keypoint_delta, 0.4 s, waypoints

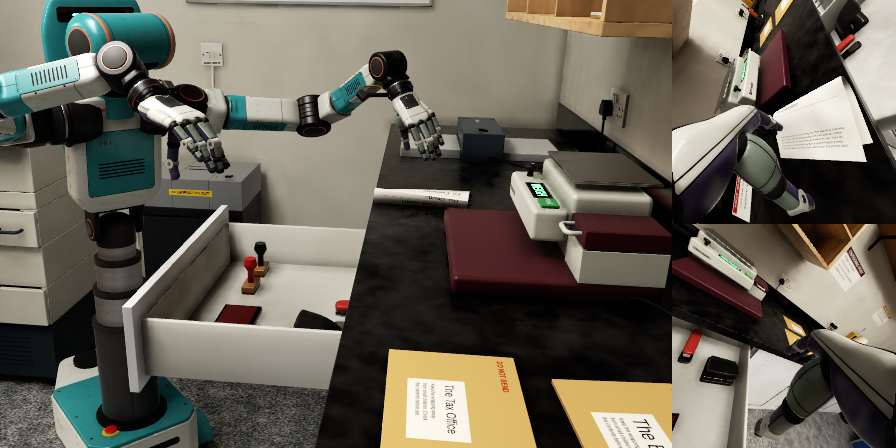R -229 273 1108, 22 97 -14, 82 -26 -51, 93, tips 15 -10 122, 21 103 119, 4 105 123, -13 105 119, -28 102 98. L 200 339 1586, 27 96 13, -33 -3 94, 93, tips 16 10 122, 21 -103 119, 4 -105 123, -13 -104 120, -28 -100 100. Camera 1354, 0 32 95, 100 -1 0

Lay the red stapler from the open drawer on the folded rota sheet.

R500500500t500500500i500500500m500500500r500500500 L455508439528492503515492499t500496500i500501501m500501500r500503499l500501501
